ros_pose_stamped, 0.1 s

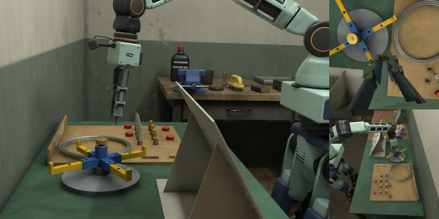R 647 89 1022, 11 4 -99, 33 -94 0, 13. Base. Camera 640 1147 1249, -12 -97 -21, -99 11 4
pose: {position: {x: 0.6469, y: 0.0885, z: 1.0223}, orientation: {x: -0.984, y: -0.167, z: -0.057, w: 0.012}}
gripper: {position: 0.0125}
base: {forward: 0.0000, left: 0.0000, turn_left: 0.000}

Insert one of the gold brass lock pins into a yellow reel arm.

pose: {position: {x: 0.6692, y: 0.1171, z: 1.0263}, orientation: {x: -0.984, y: -0.167, z: -0.060, w: 0.011}}
gripper: {position: 0.0073}
base: {forward: -0.0002, left: -0.0001, turn_left: 0.000}
